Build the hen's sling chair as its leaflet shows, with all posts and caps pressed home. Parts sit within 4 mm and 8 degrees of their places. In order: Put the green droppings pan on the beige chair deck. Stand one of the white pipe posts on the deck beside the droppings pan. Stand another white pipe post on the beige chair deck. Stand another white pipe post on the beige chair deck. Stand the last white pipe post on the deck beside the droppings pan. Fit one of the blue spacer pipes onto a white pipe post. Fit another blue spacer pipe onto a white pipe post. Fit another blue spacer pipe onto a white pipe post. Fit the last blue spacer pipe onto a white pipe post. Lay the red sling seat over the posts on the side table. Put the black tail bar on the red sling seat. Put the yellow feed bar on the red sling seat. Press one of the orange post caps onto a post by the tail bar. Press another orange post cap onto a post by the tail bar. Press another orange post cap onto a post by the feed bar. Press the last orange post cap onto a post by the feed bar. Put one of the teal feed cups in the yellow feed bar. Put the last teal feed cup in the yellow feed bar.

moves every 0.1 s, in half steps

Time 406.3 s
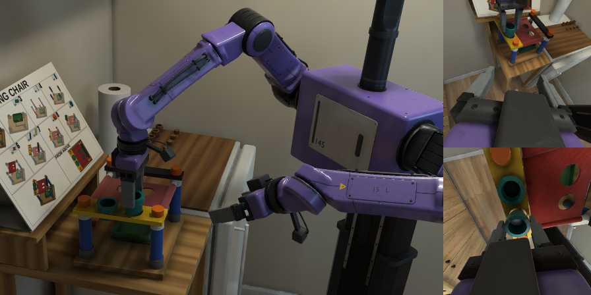C526 R460672520500600500518500598052e523577559 L515651487439558554567500574094e626605429

R500508502
R500508502
R500510504
R500510502
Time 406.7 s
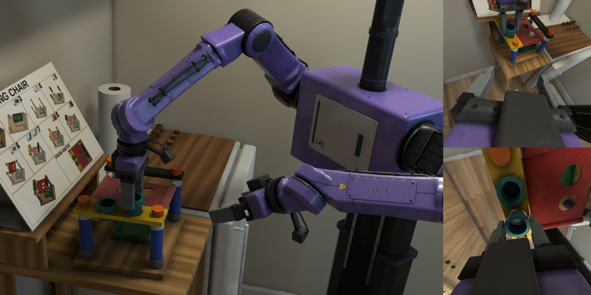C526 R460673521500600500518500598052e522578559 L515651487439558554567500574094e626605429

R500510502
R500510500
R500508500
hold
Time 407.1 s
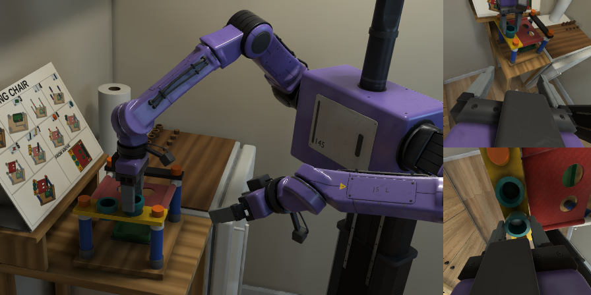C526 R460675521500600500518500598052e522579559 L515651487439558554567500574094e626605429

hold
hold
R500502500
R500506500
R500510500
